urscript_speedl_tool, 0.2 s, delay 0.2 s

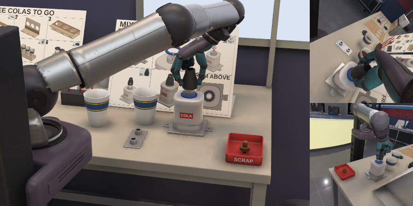R 104 567 1429, 0 100 0, -100 0 3, 37, tips 15 19 124, 24 72 125, 5 71 125, -10 43 56, -22 42 51. Base. Camera 724, 0 41 91, 100 0 0

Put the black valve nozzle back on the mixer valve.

speedl(in_tool([-0.004, 0.001, 0.028, 0.00, 0.00, 0.00]), a=5)
rq_move(195)
set_thumb([0.000, 0.000, 0.000])
set_index([0.000, 0.000, 0.000])
set_middle([0.000, 0.000, 0.000])
set_ring([0.000, 0.000, 0.000])
set_little([0.000, 0.000, 0.000])
set_base([0.000, 0.000, 0.00])
